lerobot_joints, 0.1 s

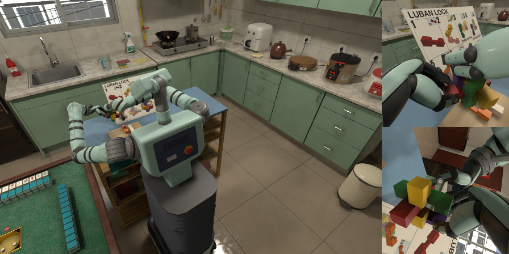R joints 105 17 -74 89 58 -98 50, 564 129 192, 74 -40 -55, 49 87 4, 16, tips 13 25 104, 19 53 105, 4 54 105. L joints 55 41 -6 85 120 -103 48, 564 170 152, -34 -59 -73, -87 50 0, 16, tips 14 -24 104, 20 -51 105, 4 -52 105. Torso joints 207. Base. Camera -668 349 927, 65 -44 -62, -57 -82 -1
{"right_j1.pos": 104.9, "right_j2.pos": 16.6, "right_j3.pos": -74.2, "right_j4.pos": 89.3, "right_j5.pos": 58.5, "right_j6.pos": -97.7, "right_j7.pos": 50.3, "right_grip.pos": 20, "right_thumb_x.pos": 13.0, "right_thumb_y.pos": 25.1, "right_thumb_z.pos": 104.0, "right_index_x.pos": 18.8, "right_index_y.pos": 53.2, "right_index_z.pos": 105.3, "right_middle_x.pos": 4.0, "right_middle_y.pos": 54.2, "right_middle_z.pos": 104.9, "left_j1.pos": 54.8, "left_j2.pos": 41.1, "left_j3.pos": -6.1, "left_j4.pos": 85.0, "left_j5.pos": 120.2, "left_j6.pos": -103.2, "left_j7.pos": 48.4, "left_grip.pos": 19, "left_thumb_x.pos": 13.5, "left_thumb_y.pos": -23.6, "left_thumb_z.pos": 104.2, "left_index_x.pos": 19.7, "left_index_y.pos": -51.2, "left_index_z.pos": 105.3, "left_middle_x.pos": 4.1, "left_middle_y.pos": -52.1, "left_middle_z.pos": 104.5, "t1.pos": 206.9, "forward.pos": 0.0, "left.pos": 0.0, "turn_left.pos": 0.0}

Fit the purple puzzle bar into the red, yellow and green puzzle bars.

{"right_j1.pos": 105.0, "right_j2.pos": 16.2, "right_j3.pos": -74.0, "right_j4.pos": 89.7, "right_j5.pos": 58.8, "right_j6.pos": -98.7, "right_j7.pos": 51.2, "right_grip.pos": 1, "right_thumb_x.pos": 16.2, "right_thumb_y.pos": 48.9, "right_thumb_z.pos": 94.3, "right_index_x.pos": 17.0, "right_index_y.pos": 35.5, "right_index_z.pos": 98.3, "right_middle_x.pos": 3.3, "right_middle_y.pos": 46.5, "right_middle_z.pos": 102.0, "left_j1.pos": 54.8, "left_j2.pos": 41.1, "left_j3.pos": -6.1, "left_j4.pos": 85.0, "left_j5.pos": 120.2, "left_j6.pos": -103.2, "left_j7.pos": 48.4, "left_grip.pos": 1, "left_thumb_x.pos": 18.6, "left_thumb_y.pos": -55.9, "left_thumb_z.pos": 89.2, "left_index_x.pos": 16.5, "left_index_y.pos": -28.9, "left_index_z.pos": 94.4, "left_middle_x.pos": 3.5, "left_middle_y.pos": -42.0, "left_middle_z.pos": 100.1, "t1.pos": 206.9, "forward.pos": 0.1, "left.pos": 0.1, "turn_left.pos": 0.0}
